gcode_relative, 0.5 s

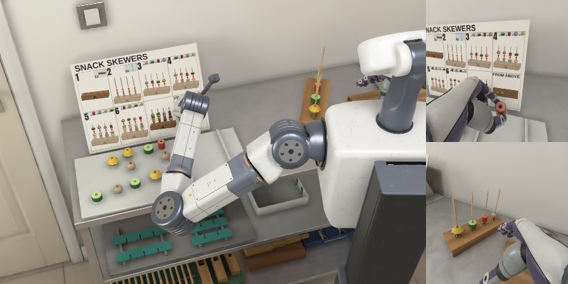R 536 -93 153, -3 48 -88, 94 32 14, 96, tips 15 -12 123, 21 106 124, 4 106 125, -13 107 122, -28 104 102. L 455 467 141, 37 -33 -87, -67 -75 0, 10, tips 15 -29 125, 15 -62 126, 7 -45 64, -10 -42 58, -22 -41 52. Base. Camera -840 372 1261, 72 3 -69, 2 -100 -1

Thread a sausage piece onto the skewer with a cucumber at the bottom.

T2 G91 G1 X45.0 Y-84.6 Z14.9 A0.0 B-0.1 C-8.9 S0.0
